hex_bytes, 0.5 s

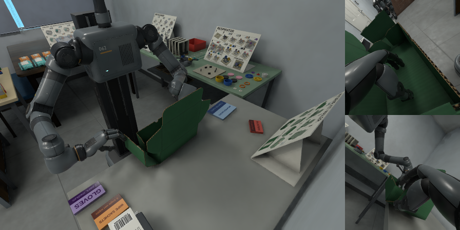R -266 568 539, 56 71 43, 55 -71 45, 43, tips 17 17 124, 26 76 125, 6 76 125, -16 81 122. L -23 639 659, 3 100 0, 69 -2 73, 72, tips 17 -4 123, 28 -91 124, 6 -95 124, -16 -89 121. Base. Camera 1458, -2 62 78, 100 4 0

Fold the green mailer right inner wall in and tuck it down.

79D8B88318528567B28D58008008008008008008008008008047C37F78008008008008008004228008008008078147FF8008478088008008007FF8007FD
